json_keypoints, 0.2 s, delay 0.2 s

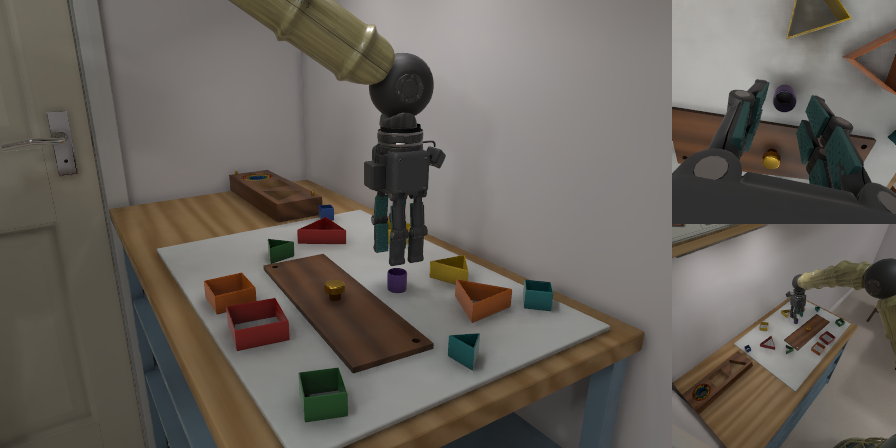R 619 -733 80, 0 0 -100, -66 -75 0, 44. Base. Camera -43 -1012 358, 82 48 -32, 50 -87 -2
{"arm": {"points": [618.3, -733.3, 199.8, 639.7, -709.2, 79.9, 597.8, -757.2, 79.7]}, "base": [0.0, 0.0, 0.000]}

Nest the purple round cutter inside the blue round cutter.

{"arm": {"points": [618.1, -733.1, 198.0, 639.4, -709.4, 78.0, 597.5, -757.5, 78.0]}, "base": [-0.1, 0.0, -0.001]}
